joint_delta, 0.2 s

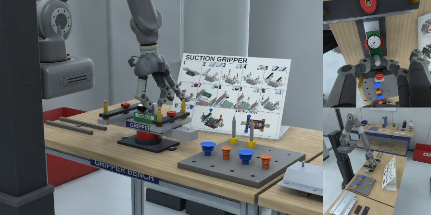R joints 0 28 -6 131 0 18 -1, 476 -51 143, 9 -4 -99, 97 -22 10, 10, tips 0 -17 174, 30 101 174, 0 16 177, -30 106 171. Torso joints 941. Base. Camera -924 -1084 555, 79 57 -24, 58 -81 -1

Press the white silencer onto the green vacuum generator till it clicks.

R503513503497505489501490t500528486i500507495m500456473r500503498 B500500500
